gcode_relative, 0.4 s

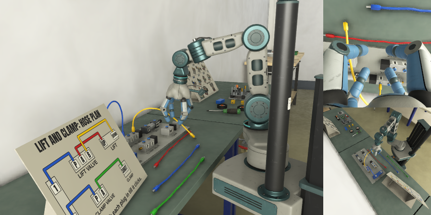R 468 54 134, 14 2 -99, 28 96 6, 56, tips 0 -37 157, 37 0 157, 0 38 157, -37 0 158. Base. Camera -464 916 521, 74 -62 -26, -65 -76 -3

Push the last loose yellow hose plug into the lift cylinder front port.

G91 G1 X3.1 Y-76.0 Z-8.7 A-0.1 B3.2 C17.2 S55.9
